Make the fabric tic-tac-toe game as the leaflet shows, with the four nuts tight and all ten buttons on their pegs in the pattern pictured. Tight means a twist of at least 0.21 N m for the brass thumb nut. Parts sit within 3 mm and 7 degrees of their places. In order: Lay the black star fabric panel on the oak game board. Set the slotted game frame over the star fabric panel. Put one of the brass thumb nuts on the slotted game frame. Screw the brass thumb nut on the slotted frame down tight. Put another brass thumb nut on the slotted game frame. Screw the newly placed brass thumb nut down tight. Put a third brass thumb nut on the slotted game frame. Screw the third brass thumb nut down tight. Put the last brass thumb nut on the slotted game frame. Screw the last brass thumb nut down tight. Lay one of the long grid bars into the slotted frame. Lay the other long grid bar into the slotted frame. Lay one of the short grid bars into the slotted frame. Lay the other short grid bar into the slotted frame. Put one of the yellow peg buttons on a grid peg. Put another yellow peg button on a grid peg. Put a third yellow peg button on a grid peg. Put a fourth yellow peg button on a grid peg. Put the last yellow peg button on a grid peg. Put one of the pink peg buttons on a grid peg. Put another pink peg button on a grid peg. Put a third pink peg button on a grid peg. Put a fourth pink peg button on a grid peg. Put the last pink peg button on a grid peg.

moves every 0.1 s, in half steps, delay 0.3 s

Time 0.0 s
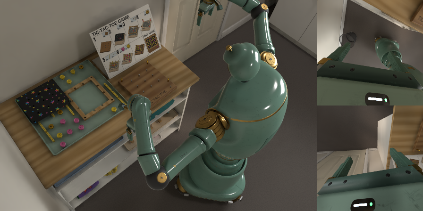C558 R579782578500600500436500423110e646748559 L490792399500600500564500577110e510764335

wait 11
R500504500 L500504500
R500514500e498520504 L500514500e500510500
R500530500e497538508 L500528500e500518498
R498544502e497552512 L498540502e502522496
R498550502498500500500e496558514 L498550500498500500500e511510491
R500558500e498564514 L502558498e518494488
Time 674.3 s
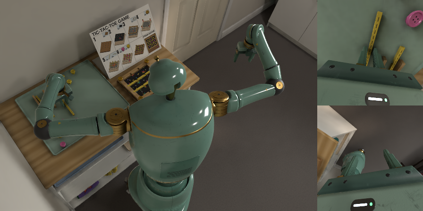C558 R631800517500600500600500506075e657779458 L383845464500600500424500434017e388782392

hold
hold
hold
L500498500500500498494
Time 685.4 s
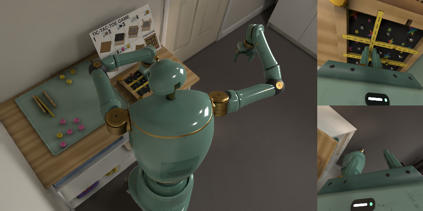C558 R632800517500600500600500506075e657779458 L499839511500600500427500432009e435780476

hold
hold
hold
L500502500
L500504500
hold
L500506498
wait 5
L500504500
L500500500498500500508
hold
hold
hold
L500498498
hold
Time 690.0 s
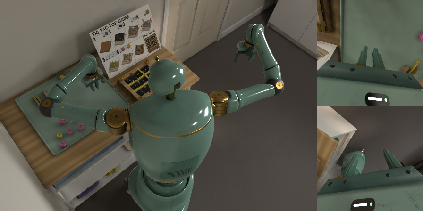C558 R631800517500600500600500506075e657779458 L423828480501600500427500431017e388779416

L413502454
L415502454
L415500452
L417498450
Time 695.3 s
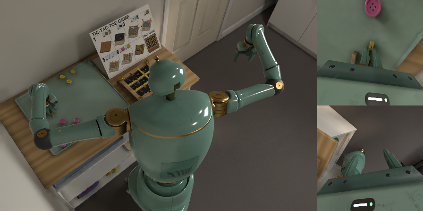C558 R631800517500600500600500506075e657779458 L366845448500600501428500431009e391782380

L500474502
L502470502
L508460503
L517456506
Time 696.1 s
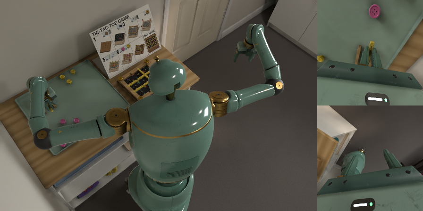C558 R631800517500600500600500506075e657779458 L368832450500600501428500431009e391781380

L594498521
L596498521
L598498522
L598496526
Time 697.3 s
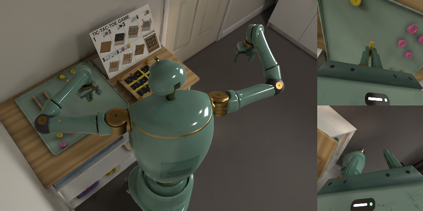C558 R631800517500600500600500506075e657779458 L423828463500600500428500431009e387780401

L593498527
L595498527
L595498529
L593498533500502498500e553482599
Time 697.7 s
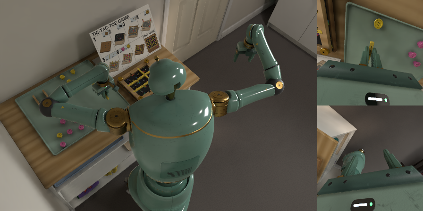C558 R631800517500600500600500506075e657779458 L443828469499600500428499431009e389779422

L595500535
L597500535
L594500537
L590500537
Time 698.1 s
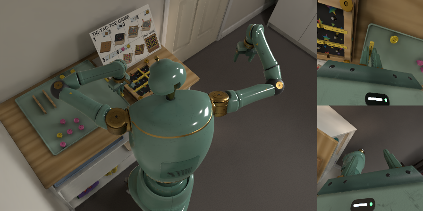C558 R631800517500600500600500506075e657779458 L463828475499600500427499431009e399776444

L583498532
L573498527
L560500523
L546502519
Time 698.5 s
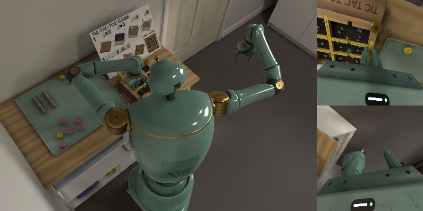C558 R631800517500600500600500506075e657779458 L483828483499600499427499432009e414773462

L529508513
L517512506
L508516503
L502516500
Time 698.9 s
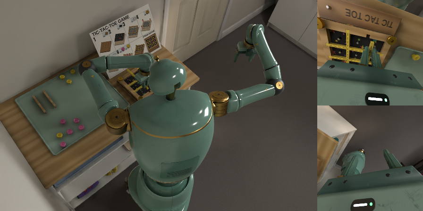C558 R632800517500600500600500506075e657779458 L496828488499600500427499432009e426772471

L500518500
L500518498
L500516498
L500512498
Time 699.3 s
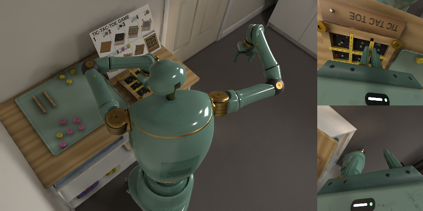C558 R631800517500600500600500506075e657779458 L498832489500600500427500432009e428775472

L500508500
hold
hold
L500498498
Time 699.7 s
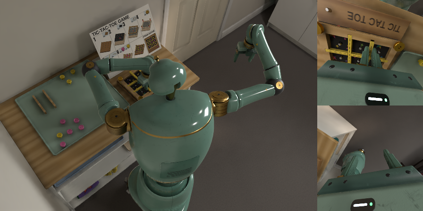C558 R631800517500600500600500506075e657779458 L498835489500600500427500432009e428777472

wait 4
L500498498500502500500
hold
hold
L500500498
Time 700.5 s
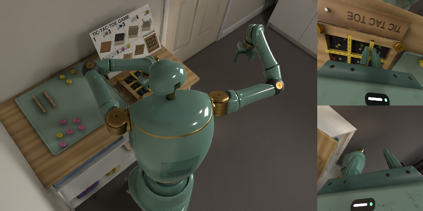C558 R631800517500600500600500506075e657779458 L498836489500600500427500432009e428778472

L500502498
hold
L500504498
L500504500
L500504500
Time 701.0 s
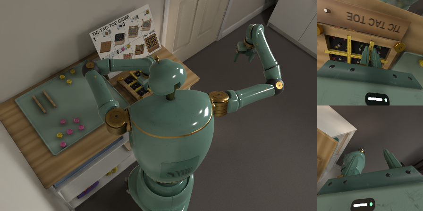C558 R631800517500600500600500506075e657779458 L498836489500600500426500432009e428778472

L500502500
L500504498
hold
L500498500
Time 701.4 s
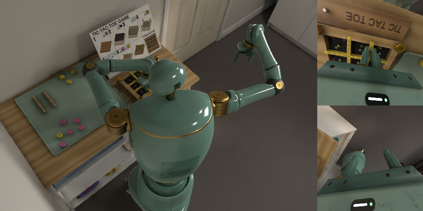C558 R631800517500600500600500506075e657779458 L498837489500600500426500432009e428779472

L500498500
hold
hold
hold
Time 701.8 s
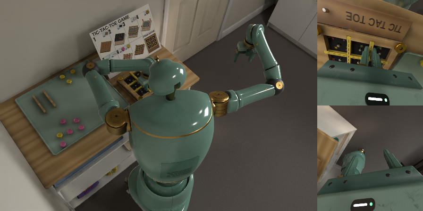C558 R631800517500600500600500506075e657779458 L498837489500600500426500432009e428779473

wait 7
L500500498
L500500496
hold
hold
hold
L498500500
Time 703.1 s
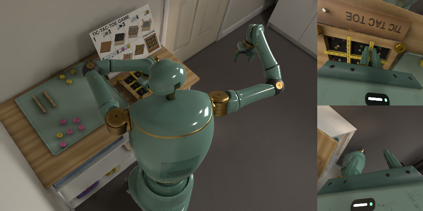C558 R631800517500600500600500506075e657779458 L498837489500600500426500432009e428779472

L498502500
L498504498
L500504498
L500504498498500498500
hold
L500502500500500500500
L500502500
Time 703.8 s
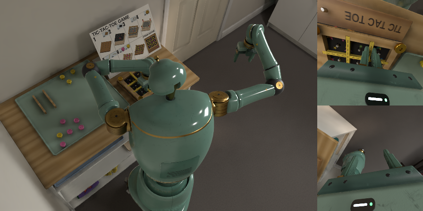C558 R631800517500600500600500506075e657779458 L498838489500600500427500432009e428779472

L500502498
L500502498
L498502498
L500504498
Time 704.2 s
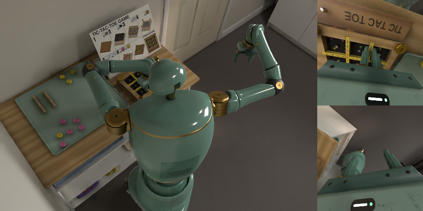C558 R631800517500600500600500506075e657779458 L498838489500600500427500432009e428780472

L500504500
hold
L500502498
hold
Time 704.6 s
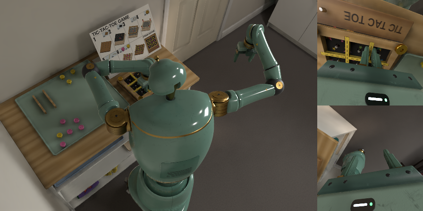C558 R632800517500600500600500506075e657779458 L498839489500600500427500432009e428780472

hold
hold
hold
hold
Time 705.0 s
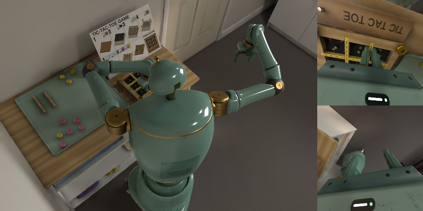C558 R631800517500600500600500506075e657779458 L498840489500600500427500432009e428781472

hold
hold
hold
hold
L500502500
L500504500
hold
L500506500
hold
hold
hold
hold
L500502500
L498500500500500500515
L498500500500500500509
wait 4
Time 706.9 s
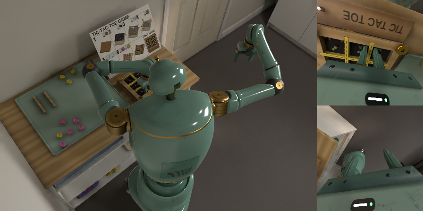C558 R631800517500600500600500506075e657779458 L498840489500600500427500432018e428781472

L500490498
L502482498
L502474500500498500500
L500468502500496500500
L494462499500488500500
L486462498500480500503
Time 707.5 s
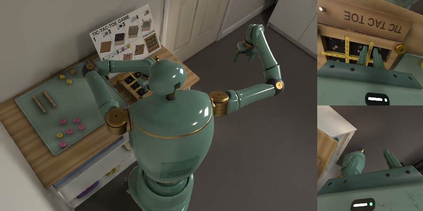C558 R631800517500600500600500506075e657779458 L498838489500600500427500432018e428779472

L464474496500474500500
L440486493500470500503
L418494494500466500500
L406498497500464500503
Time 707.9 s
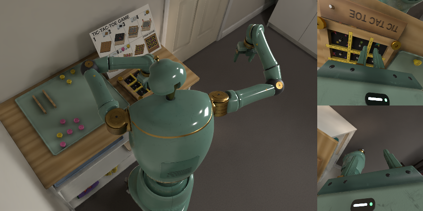C558 R632800517500600500600500506075e657779458 L497831489500600500433500426021e427773471

L400502496500464500500
L398502496500464500503
L402498495498462502500
L404494493498462502503
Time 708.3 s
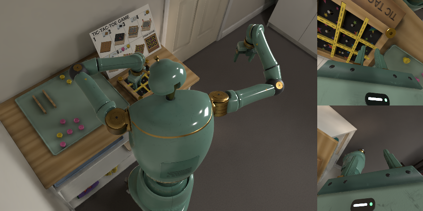C558 R631800517500600500600500506075e657779458 L481829488500600500452500412027e414771461

L406494493500462502500
L406496497500462502504
L409500501500464502500
L413502502500464502503
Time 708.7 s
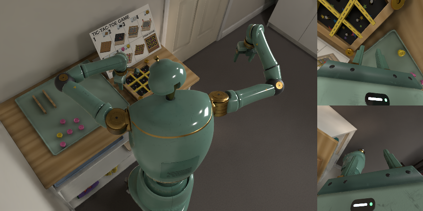C558 R631800517500600500600500506075e657779458 L461829487501600500478500403033e400771446

L415500504500462502500
L415498504500462500500
L417500506500462500500
L420500509500464502500
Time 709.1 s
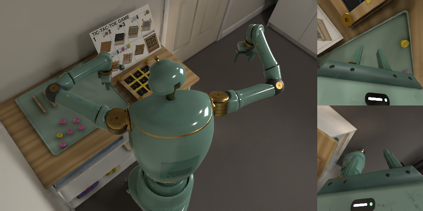C558 R631800517500600500600500506075e657779458 L441829486500600500505500400040e393773432

L422500513500464502500
L424502515500462502500
L427504518500462500500
L429506520502464500500
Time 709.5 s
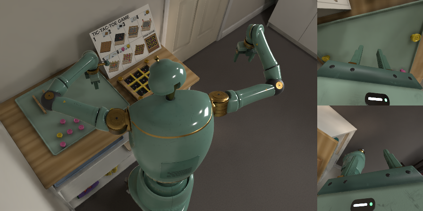C558 R631800517500600500600500506075e657779458 L424829488501600500532499405040e390774424

L431506522502464502500
L435506525500462502500
L436506527500462502500
L438506527502464500500
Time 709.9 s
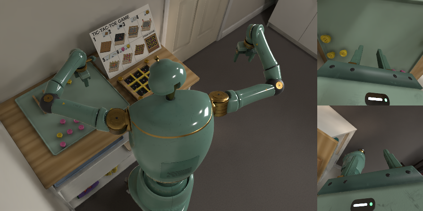C558 R631800517500600500600500506075e657779458 L408830491501600500556499417040e389775422

L440506527502466500500
L443504526500466502500
L455506519500472502500
L471508511502478502500
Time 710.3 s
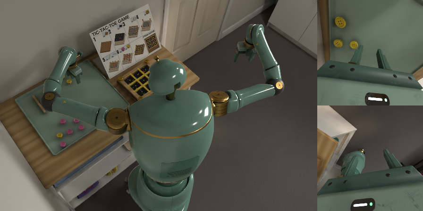C558 R631800517500600500600500506075e657779458 L394831497501600500577499436040e390776425

L479520506502484500500
L483530504500490500500
L492534503500494500500
L498530502
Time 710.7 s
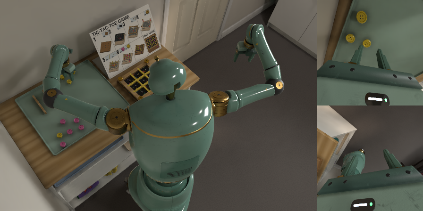C558 R631800517500600500600500506075e657779458 L384833501500600500588499453040e391776429

L498524500502498502500
L498518500
L500514500500500500500
L502512500
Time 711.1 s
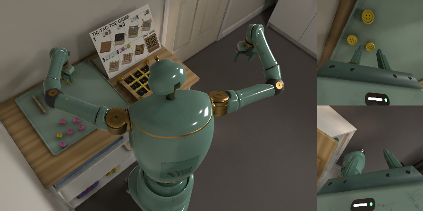C558 R631800517500600500600500506075e657779458 L382839502501600500591499458040e392779430

L502508500
hold
hold
hold
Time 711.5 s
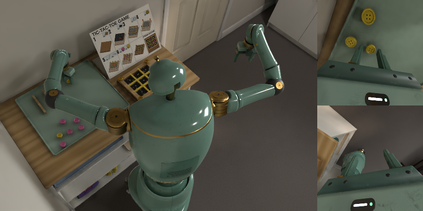C558 R631800517500600500600500506075e657779458 L382843502500600500591500459040e392780431

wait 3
L500496500
L502494502500500500494
hold
hold
L500500500500500500494
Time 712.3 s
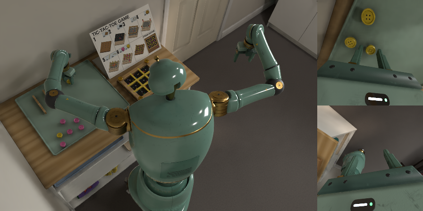C558 R631800517500600500600500506075e657779458 L382843502500600500591500459040e392780431

hold
L500498500500500500494
hold
hold
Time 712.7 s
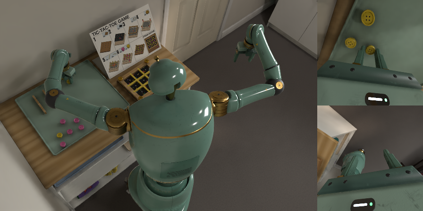C558 R631800517500600500600500506075e657779458 L382843502500600500591500459028e392780431

hold
L500500498500500500494
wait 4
L500490498
L500482498
L500474500e500484498
L500470500
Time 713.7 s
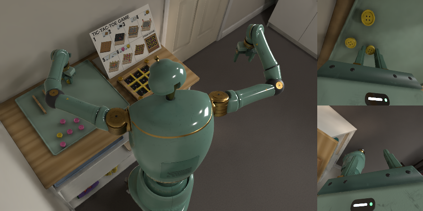C558 R631800517500600500600500506075e657779458 L382843502500600500591500459026e392780431

L500460500
L506450501500502500500
L526452501
L550462502500504500500
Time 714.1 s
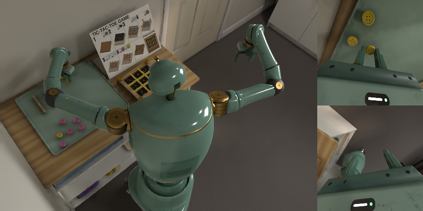C558 R631800517500600500600500506075e657779458 L382838502500600500591500459026e392778431

L576478503
L592492505500504500500
L598498507498506500500
L598498507498506498500
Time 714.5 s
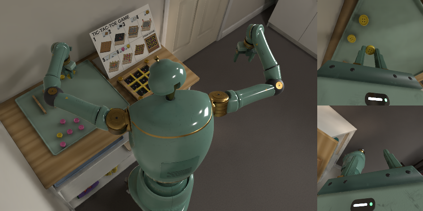C558 R631800517500600500600500506075e657779458 L387829503500600500590500457026e392774430

L598498507500506498500e513484526
L602498508500506498500
L602498510500506498500
L600498510500506498500
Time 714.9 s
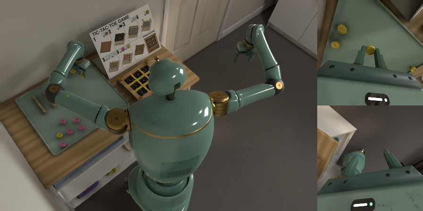C558 R631800517500600500600500506075e657779458 L407828504500600499589500454026e393772434

L596496507500506498500
L594496505500506500500
L596498505500506500500
L598498507500506498500
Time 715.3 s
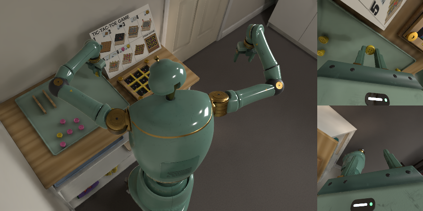C558 R631800517500600500600500506075e657779458 L428828507500600500587500450026e398769441

L597496511498506498500
L599494518500506498500
L600496524500506500500
L599500528
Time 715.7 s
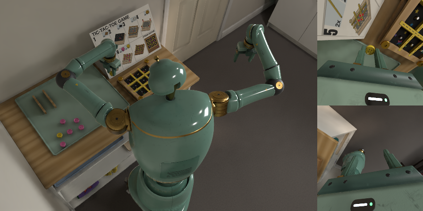C558 R631800517500600500600500506075e657779458 L449827508500600500584500447026e405767451

L597500530500502498500
L591498533502504498500
L580496536
L570498538502504500500
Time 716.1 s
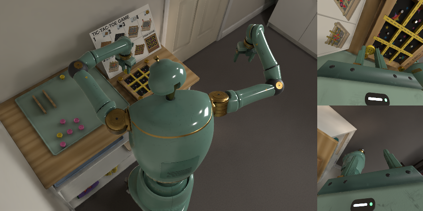C558 R631800517500600500600500506075e657779458 L469827513500600498582499443026e418765464

L556498535
L543500527
L528504517502502498500
L515508510
